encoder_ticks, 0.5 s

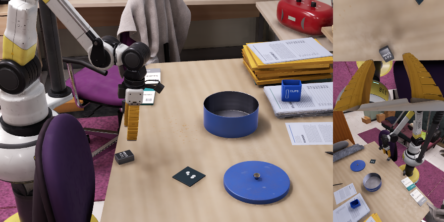R joints -23 16 140 -5 97 -27, 398 133 111, -8 -12 -99, 76 -65 2, 70. Torso joints 5. Camera 1458 -886 1007, -58 65 -49, 76 65 -3
1788,2225,3642,1997,3148,1740,70,5

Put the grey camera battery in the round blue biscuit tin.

1773,2301,3770,1964,3179,1610,69,5
